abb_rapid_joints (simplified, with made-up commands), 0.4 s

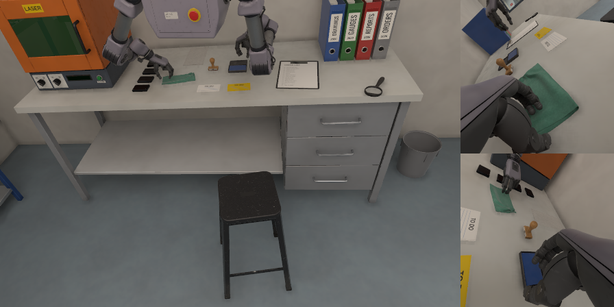R joints 5 5 99 -143 85 122, 435 -101 1011, 0 0 -100, 48 88 0, 38, tips 15 20 124, 23 73 125, 5 74 126, -11 40 66, -27 38 60. L joints -2 37 66 -101 74 76, 364 371 899, 0 -1 -100, -25 97 -1, 42, tips 15 -19 124, 23 -75 125, 5 -75 125, -11 -40 66, -27 -37 60. Torso joints 643. Base. Camera -1169 -470 1773, 71 23 -67, 23 -97 -9
T_ROB_R: MoveAbsJ [5.0,5.4,99.4,-142.7,84.8,122.2], v10, fine, tool0;
T_ROB_R: g_MoveTo 38.4;
T_ROB_R: Set_thumb [15.3,20.1,124.3];
T_ROB_R: Set_index [22.8,73.3,125.5];
T_ROB_R: Set_middle [5.0,73.7,125.6];
T_ROB_R: Set_ring [-11.3,40.1,66.2];
T_ROB_R: Set_little [-27.0,37.7,60.1];
T_ROB_L: MoveAbsJ [-2.1,36.7,65.8,-100.6,73.7,76.2], v10, fine, tool0;
T_ROB_L: g_MoveTo 41.6;
T_ROB_L: Set_thumb [14.7,-18.6,123.9];
T_ROB_L: Set_index [23.0,-75.1,125.2];
T_ROB_L: Set_middle [5.0,-75.2,125.0];
T_ROB_L: Set_ring [-11.3,-39.6,65.7];
T_ROB_L: Set_little [-27.0,-37.4,59.8];
Set_torso [642.9];
Set_base [0.0,0.0,0.0];

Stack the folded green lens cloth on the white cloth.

T_ROB_R: MoveAbsJ [5.0,5.4,99.4,-142.6,84.8,122.3], v10, fine, tool0;
T_ROB_R: g_MoveTo 38.0;
T_ROB_R: Set_thumb [15.2,20.1,124.3];
T_ROB_R: Set_index [22.7,73.8,125.2];
T_ROB_R: Set_middle [5.0,73.4,126.1];
T_ROB_R: Set_ring [-11.3,40.8,66.2];
T_ROB_R: Set_little [-27.0,38.4,59.6];
T_ROB_L: MoveAbsJ [-1.7,36.1,64.6,-101.0,73.4,75.3], v20, fine, tool0;
T_ROB_L: g_MoveTo 40.1;
T_ROB_L: Set_thumb [15.1,-19.6,124.0];
T_ROB_L: Set_index [23.0,-74.0,125.1];
T_ROB_L: Set_middle [5.0,-73.9,124.8];
T_ROB_L: Set_ring [-11.4,-39.6,65.8];
T_ROB_L: Set_little [-27.0,-37.4,60.0];
